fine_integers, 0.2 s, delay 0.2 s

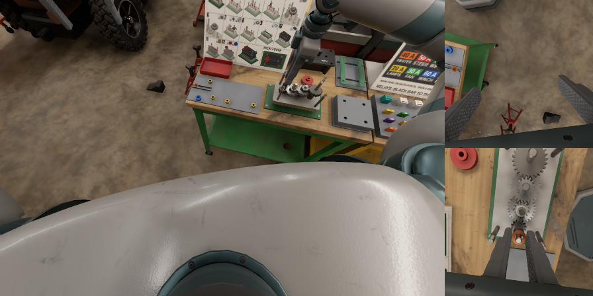R 520 -347 113, 0 0 -100, -91 40 0, 23. L 657 267 294, 0 0 -100, 0 100 0, 128. Head -10 69. Camera 111 -10 557, 35 -6 -93, -17 -98 0
51955,-34712,11283,17136,-26302,-32,2294,65706,26724,29420,10,-31395,-22,12800,-1757,12012

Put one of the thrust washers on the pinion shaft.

51978,-34655,10714,17143,-26325,-12,34,65691,26723,29428,9,-31405,-16,12800,-1762,12007
